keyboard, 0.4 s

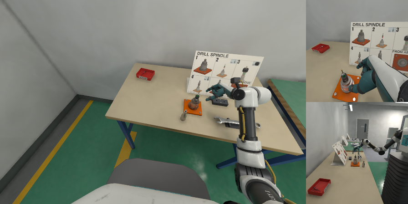R 325 478 442, -59 79 19, 30 0 95, 38, tips 15 11 126, 15 86 128, 6 43 74, -10 40 66, -21 39 60. Base. Camera 628, 0 78 63, 100 1 0

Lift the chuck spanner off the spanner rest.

> z33 thumb 0 -9 -2 index -1 10 -2
